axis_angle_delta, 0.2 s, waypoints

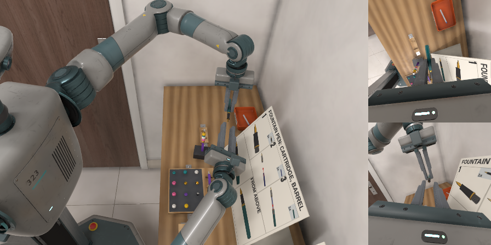R 542 374 227, -3 100 0, 91 3 -42, 25. L 537 477 231, 0 0 -100, 100 3 0, 11. Base. Camera 513 -307 978, -13 66 -74, 98 20 1

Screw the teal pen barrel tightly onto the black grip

right position: 0.1 -2.4 0.0; rotation: 0.43 -0.44 0.79 0.1
left position: -0.2 5.2 -0.4; rotation: 0.89 -0.37 0.26 0.3; gripper: 0.0
base: 0.0 0.0 0.0
